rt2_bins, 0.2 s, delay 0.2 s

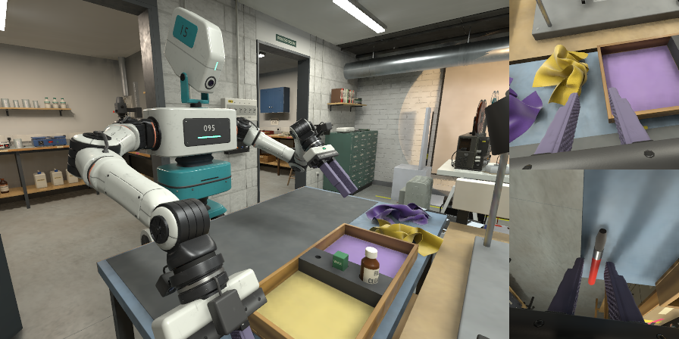R 755 -384 17, 58 -1 -82, 2 100 0, 31. L 593 194 143, 71 0 -71, 0 -100 0, 43. Base. Camera 892 -532 364, -68 70 -20, 72 70 -1

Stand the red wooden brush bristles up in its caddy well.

0 128 128 128 128 128 128 229 128 128 128 128 128 128 169 128 128 128
